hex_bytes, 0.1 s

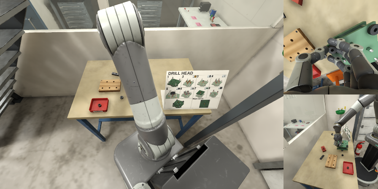R -84 671 597, 1 100 0, 87 -1 -49, 21, tips 0 -18 174, 30 0 171, 0 26 178, -30 0 171. Base. Head -36 55. Camera 794, 0 82 57, 100 0 0

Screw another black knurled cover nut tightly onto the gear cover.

7FE8077FF7FC801974F5A8007E580E80081180E80080C80D80080E801800800800800800
